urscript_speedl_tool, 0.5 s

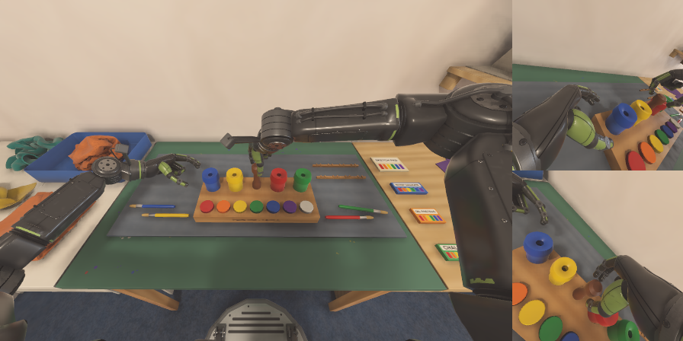R 4 383 400, 0 100 -2, -23 1 97, 45, tips 15 17 124, 24 77 125, 6 77 125, -10 40 66, -21 40 59. L -228 431 414, 85 49 -16, -18 -1 -98, 79, tips 15 1 125, 24 -93 126, 6 -93 126, -10 -40 66, -21 -39 60. Base. Head 0 45. Camera 530, 0 71 71, 100 0 0

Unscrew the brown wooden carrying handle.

speedl(in_tool([0.001, -0.001, 0.001, 0.01, 0.00, 2.06]), a=5) # right
rq_move(134) # right
set_thumb([0.000, 0.000, 0.000]) # right
set_index([0.000, 0.000, 0.000]) # right
set_middle([0.000, 0.000, 0.000]) # right
set_ring([0.000, 0.000, 0.000]) # right
set_little([0.000, 0.000, 0.000]) # right
speedl(in_tool([0.000, 0.001, -0.001, 0.00, 0.00, 0.00]), a=5) # left
rq_move(45) # left
set_thumb([0.000, 0.000, 0.000]) # left
set_index([0.000, 0.000, 0.000]) # left
set_middle([0.000, 0.000, 0.000]) # left
set_ring([0.000, 0.000, 0.000]) # left
set_little([0.000, 0.000, 0.000]) # left
set_base([0.000, 0.000, 0.000])
set_head([0.00, 0.00])
